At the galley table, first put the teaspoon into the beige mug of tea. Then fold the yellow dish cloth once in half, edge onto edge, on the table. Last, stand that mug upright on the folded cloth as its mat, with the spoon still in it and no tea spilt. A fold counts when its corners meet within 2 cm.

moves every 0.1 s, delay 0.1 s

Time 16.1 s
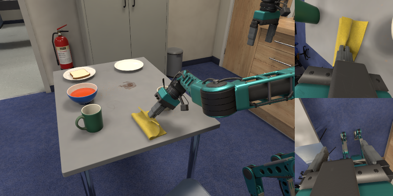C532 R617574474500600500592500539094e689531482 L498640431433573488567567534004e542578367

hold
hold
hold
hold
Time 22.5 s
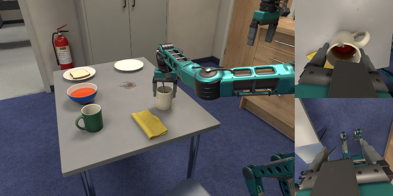C532 R617574474500600500592500539094e689531482 L515630461500600500599500488080e543579392

L488483479
L483491470
L480496465
L479497464
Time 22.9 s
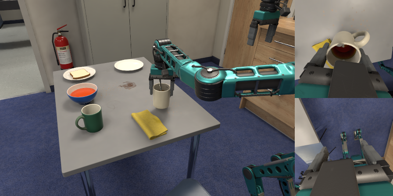C532 R617574474500600500592500539094e689531482 L510624452500600500599500488080e541577386

L479498464
L480498465
L483499470
L486501477
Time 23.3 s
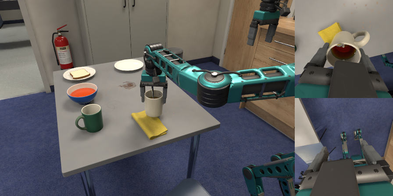C532 R617574474500600500592500539094e689531482 L500624434500600500599500488080e541574373

L490504484
L494505490
L498503494
hold
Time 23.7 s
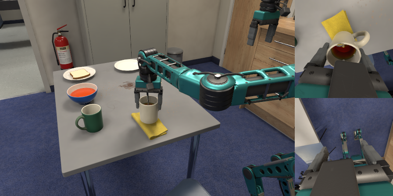C532 R617574474500600500592500539094e689531482 L496626428500600500599500488080e541574370

L500498500
hold
L500499500
L501503500
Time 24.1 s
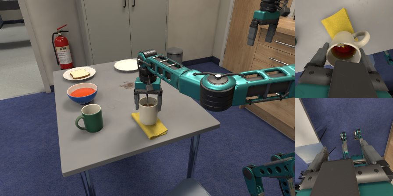C532 R617574474500600500592500539094e689531482 L496627428500600500599500488080e541574370

L501508500
L500508500
L500506500
hold
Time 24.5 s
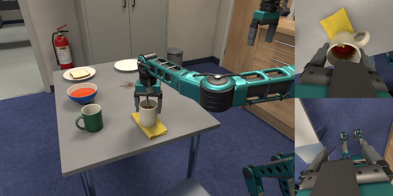C532 R617574474500600500592500539094e689531482 L496630428500600500599500488080e541574370

hold
hold
L500501500500500500514
hold
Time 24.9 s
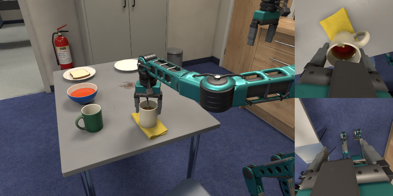C532 R617574474500600500592500539094e689531482 L496631428500600500599500488080e541575370

hold
hold
L500498500
L500489500
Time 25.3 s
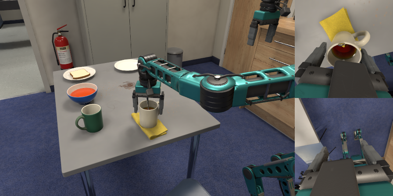C532 R617574474500600500592500539094e689531482 L496631428500600500599500488094e541574370

L500478500
L500469500
L501463500
L504457499
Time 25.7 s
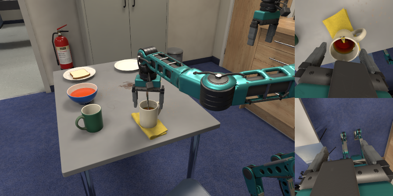C532 R617574474500600500592500539094e689531482 L496620428500600500599500488094e541572370

L508455497500500502500
L517461492502500506500
L525470488504500508500
L524480489504500507500
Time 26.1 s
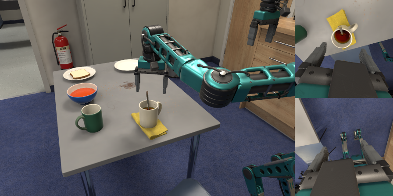C532 R617574474500600500592500539094e689531482 L500603426495600501599505488094e541569366

L517488493502500505500
L509495497
hold
L500500500
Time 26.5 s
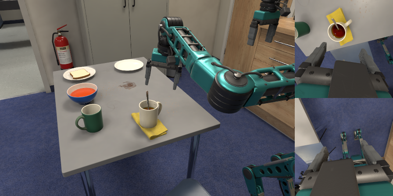C532 R617574474500600500592500539094e689531482 L508597423487599505598514488094e544565356

hold
hold
hold
L500500501
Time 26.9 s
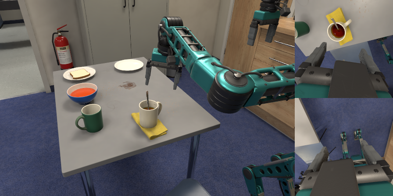C532 R617574474500600500592500539094e689531482 L508597423487599505598513488094e543565356

hold
hold
hold
hold
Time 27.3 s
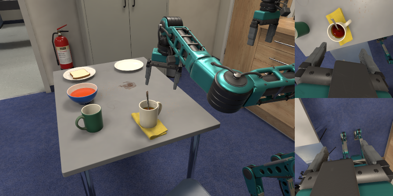C532 R617574474500600500592500539094e689531482 L508597423487599505598513488094e543565357

hold
hold
hold
hold
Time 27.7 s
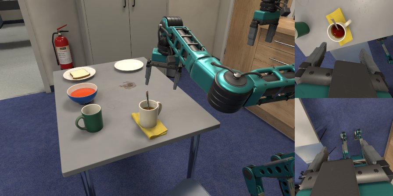C532 R617574474500600500592500539094e689531482 L508597423487599505598513488094e543565357

hold
hold
hold
hold
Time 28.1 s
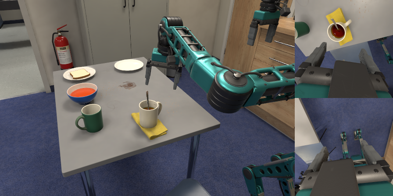C532 R617574474500600500592500539094e689531482 L508597423487599505598513488094e543565357

hold
hold
hold
hold
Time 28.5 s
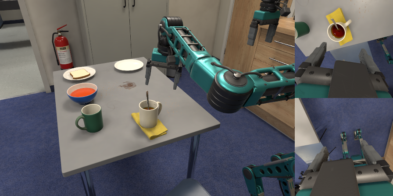C532 R617574474500600500592500539094e689531482 L508597423487599505598513488094e543565357

done
